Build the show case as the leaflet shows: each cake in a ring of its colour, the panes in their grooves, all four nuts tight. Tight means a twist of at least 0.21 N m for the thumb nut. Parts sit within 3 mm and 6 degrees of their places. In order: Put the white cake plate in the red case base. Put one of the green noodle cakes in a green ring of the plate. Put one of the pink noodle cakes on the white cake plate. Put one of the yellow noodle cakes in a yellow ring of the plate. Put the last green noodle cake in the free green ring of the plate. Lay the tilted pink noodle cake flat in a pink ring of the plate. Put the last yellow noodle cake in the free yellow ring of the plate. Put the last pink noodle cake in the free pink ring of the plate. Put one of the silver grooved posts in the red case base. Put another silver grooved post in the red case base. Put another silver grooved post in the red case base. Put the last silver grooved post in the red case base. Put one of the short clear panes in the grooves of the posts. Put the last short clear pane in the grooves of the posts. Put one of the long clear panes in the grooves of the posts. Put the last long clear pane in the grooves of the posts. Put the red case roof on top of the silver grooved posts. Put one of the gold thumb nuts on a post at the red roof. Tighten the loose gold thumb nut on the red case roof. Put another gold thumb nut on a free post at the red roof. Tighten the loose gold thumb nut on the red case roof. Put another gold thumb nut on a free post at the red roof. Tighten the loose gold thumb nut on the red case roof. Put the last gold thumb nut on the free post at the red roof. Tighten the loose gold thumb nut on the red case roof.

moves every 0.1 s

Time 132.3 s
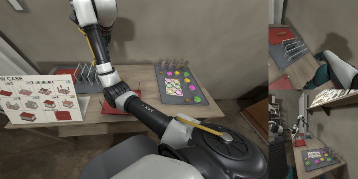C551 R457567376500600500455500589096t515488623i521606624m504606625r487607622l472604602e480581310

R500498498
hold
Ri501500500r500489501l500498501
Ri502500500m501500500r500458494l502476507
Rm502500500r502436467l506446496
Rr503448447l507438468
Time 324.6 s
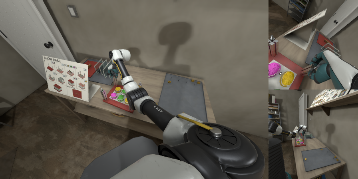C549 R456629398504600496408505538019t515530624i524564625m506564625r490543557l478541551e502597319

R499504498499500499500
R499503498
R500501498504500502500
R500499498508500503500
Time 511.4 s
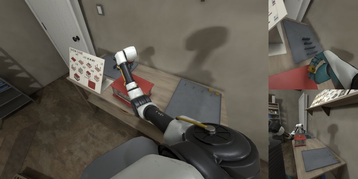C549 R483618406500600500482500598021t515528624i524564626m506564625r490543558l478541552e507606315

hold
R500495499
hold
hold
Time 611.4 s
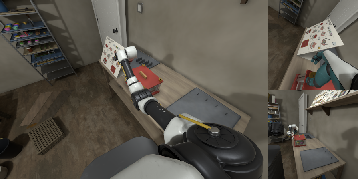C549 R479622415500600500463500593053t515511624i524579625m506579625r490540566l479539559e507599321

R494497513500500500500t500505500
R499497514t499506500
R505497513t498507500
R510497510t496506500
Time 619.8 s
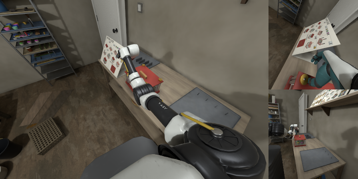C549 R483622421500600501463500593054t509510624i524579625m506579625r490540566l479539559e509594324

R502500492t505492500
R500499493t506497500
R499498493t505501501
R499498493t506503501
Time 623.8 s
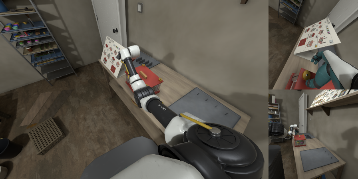C549 R484622418500600500463500593058t513506625i524579625m506579625r490540566l479539559e510598322

R498498493t505507500
R496498494t505507500
R494498494t505507500
R493497494t505507500
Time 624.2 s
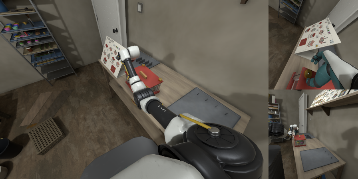C549 R483622416500600500463500593054t513510624i524579625m506579625r490540566l479539559e510600321

R492497494t506508500
R491497496t507508500
R491497498t508509500
R492497501t506510499
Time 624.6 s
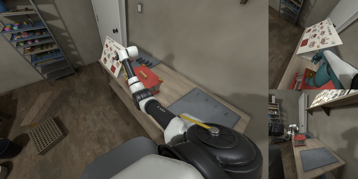C549 R480622415500600500463500593054t518511625i524579625m506579625r490540566l479539559e509600321

R492497501t505511499
R493498502t501511499
R495498503t498508499
R496497503t497506499
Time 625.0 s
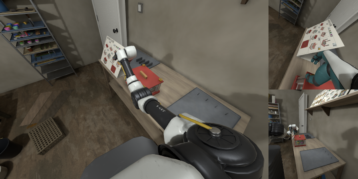C549 R478622417500600500463500593044t521520624i524579625m506579625r490540566l479539559e507598321

R496497503t495502500
R497497503t495500500
R499498504t494498500
R500499505t494497500
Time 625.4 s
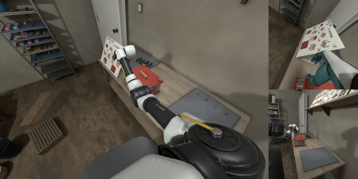C549 R477622418500600500463500593045t518520624i524579625m506579625r490540566l479539559e506596322

R501499505t494496500
R502499505t494496501
R504499504t493496500
R506499504
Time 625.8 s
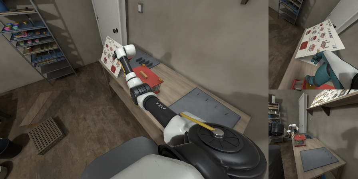C549 R477622420500600500463500593049t519515625i524579625m506579625r490540566l479539559e506593324

R508499504t491498500
R509499504
R499498498500500500500t488499500
R498499496t486499499
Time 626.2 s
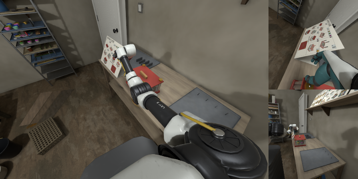C549 R477622421499600500464500593049t517515625i524579625m506579625r490540566l479539559e507592324

Rt486498499
hold
Rt489497499
Rt489497498
R504497499
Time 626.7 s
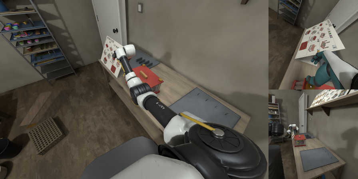C549 R476622421499600500464500593048t515516624i524579625m506579625r490540566l479539559e506593324

R504493499t490496498
R505489497t496501500i500499500m500499500
R508486491501498499500t499505500i499497500m500497499r500501499l500500499
R512487485t502511499i499493499m500494498r500500497l500500497
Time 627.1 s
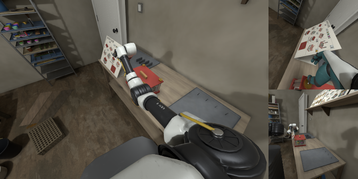C549 R478618419500600501463499593043t513520624i524577625m506577625r490540565l478539559e507594323

R513492481500498499500t504520496i499489498m500489497l501500497
R513495481499498499500t503519496i499489498m500490498r500500497
R512497483t500492502i501501501m500500502r500500502l500500502
R509498487500499500500l500500502
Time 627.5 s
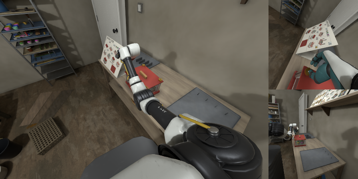C549 R484617412500600500461500592024t516530623i523570625m506570624r491540564l479539557e510601320

R505498492t499485503m500505502
Rr499500502l500500502
R500498498
Rr500500501
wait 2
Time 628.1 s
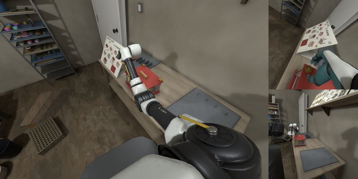C549 R484617411500600500461500592038t515520624i524573625m506573625r490540566l478539560e512603319

R498503498
R497508498499500500500t500501500i500499500
R497512498t500506499i499497499m500497499r500500499l500500499
R499511499t500501500i500499500m500499500l501500500
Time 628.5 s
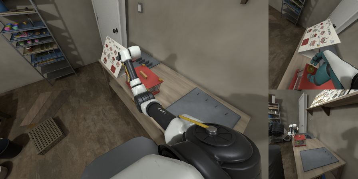C549 R484621411500600499461501592033t515523624i524571625m506572625r490540566l478539559e511604319

R499507499t501507499i499496499m500496499l500500499
Rt500498500i500501500m500501500l500499500
Rt500505500i500498500m500498500l500500499
R500497499t500502501i500498501m500497501r500500501l500500501
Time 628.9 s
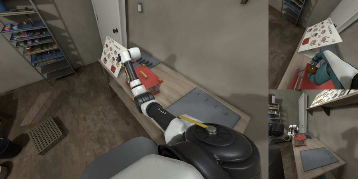C549 R484622411500600499461501592030t515526624i523570625m506571625r490540566l479539559e511604318

hold
Rt500503500i500496500m500496500
Rt500505500i500494500m500495500
Rt499500500m500495500
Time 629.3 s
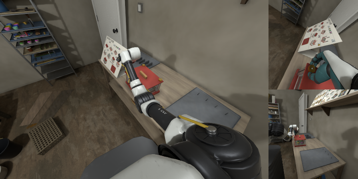C549 R484622411500600499461501592023t515528625i524566626m506566625r490540566l478539560e512604318

Rt500499500i500499500m500495500
Rt501512497i499494498m500495498r500500498l501500499
Rt502526491i499489496m500491495r500500497l501500497
R500498498500501500500t502528490i499488496m499490495
R499498498501507500500t502524491r500500497l501500497
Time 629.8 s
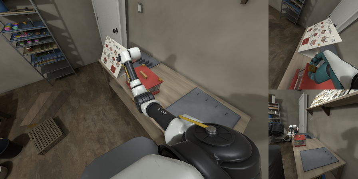C549 R484622411500600499462501593019t516530624i524564625m506564625r490540564l479539557e512604318

R499498498501514500500t502525491i498488496m499489495r500500497l501500497
R499497499500519500500i497487496r500500497
R499497499500520500500t504527490m500487495r500500497l500500498
R500497499500519500500t506530488i497485495m500486494r500500497l500500498
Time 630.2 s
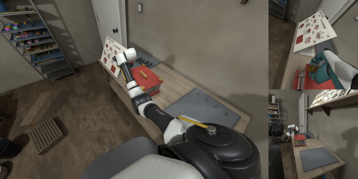C549 R484622411500600500484500599019t512530624i524563625m506564625r491540560l479539555e508605316

R500498499500519500500t508533486i497484494m500484493l500500498
R500498499500519499500r499501498l500501498
R500498499500519499500t510533486
R501498498500519499500
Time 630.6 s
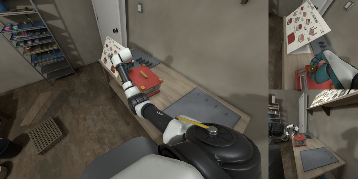C549 R484622411500600500514500599018t511530624i524563625m507564625r490540558l479540552e503603316

R501498498500519500500t511533486r500501499l500501499
R501498498500520500500
R501498498500519500500
R501498498500512499500t512533486r500501499l500501499
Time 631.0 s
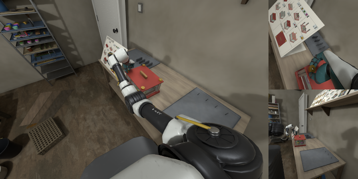C549 R484622411499600500538500592018t511530624i524563625m507565625r490541557l478541552e500600316

R501498498500505499500
hold
Rt514533485r500502499
hold
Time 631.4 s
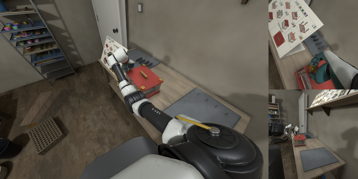C549 R484622411500600500540500592018t511530624i524563625m507565625r490543556l478542551e499599316

R500498498500500500500
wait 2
Rt514533485
R500498498500500500500
hold
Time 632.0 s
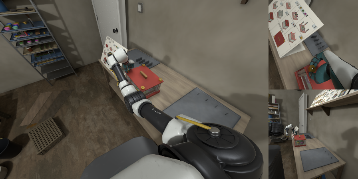C549 R484622411500600500539500592019t513530624i524563625m507565625r490543555l478542551e499599316

hold
Rt515534485i497484494
Rt511524491i498488496m499488495
Rt503507498i499497499m500496499
R499498499t499499500i500501500m500501500
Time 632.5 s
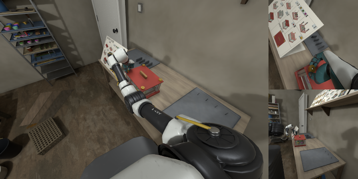C549 R484622411500600500539500592020t512529624i525564625m507565625r490543555l478542551e499600316

Rt500497500i499503500m500503500
Rt501494500i500506500m500505500
Rt503491500i500510500m500509500r500499502l500499501
Rt502493500i499507500m500505500r500498506l501498505
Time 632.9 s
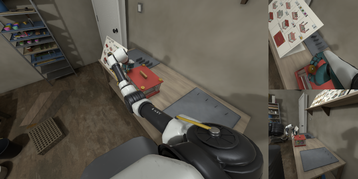C549 R484622411500600500539500592035t514522624i525572625m507572625r490543557l478541551e499599316

Rt502497500i499503500r500498505l500498504
R500496498t501501500r500498507l501498506
R500487498500501500500
R501478496t500495500i500505500m500505500r500499504l501499504
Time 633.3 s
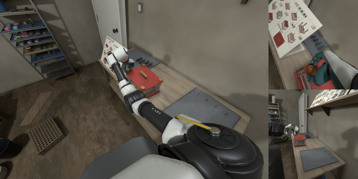C549 R484619411500600500540500592037t515521624i524573625m507573625r491540564l479539558e499599316

R504475489
R508480481t500493500i500507500m500507500l500500501
R512485474t500492500i500508500m499508500
R514489469r500500501
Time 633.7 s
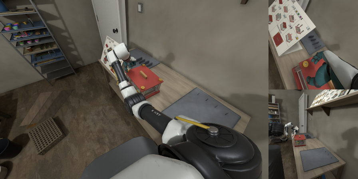C549 R487612403500600500540500592055t515512624i524582625m506582625r490540565l479539559e499602314

R516490466
R517491464m500501500
R517491463
R516491464
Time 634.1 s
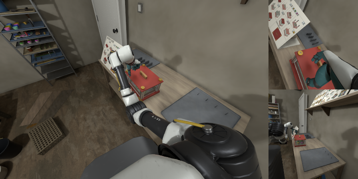C549 R494609389500600501540500591060t515510624i524584625m506584625r491540566l479539559e501610307

R512492471
R508494479
R504496489
hold
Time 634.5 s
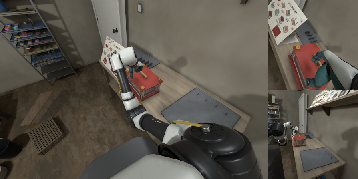C549 R498608382500600500540500592060t515510624i524584625m506584625r491540566l479539559e501614304

hold
hold
hold
R499498498
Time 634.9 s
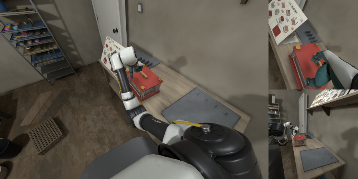C549 R498608382500600500540500592060t515510624i524584625m506584625r491540566l479539559e501614304

hold
hold
hold
hold
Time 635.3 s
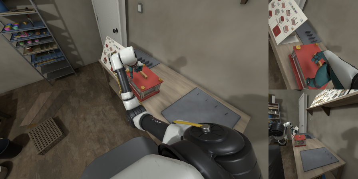C549 R497608382500600500540500592060t515510624i524584625m506584625r491540566l479539559e501614304

done
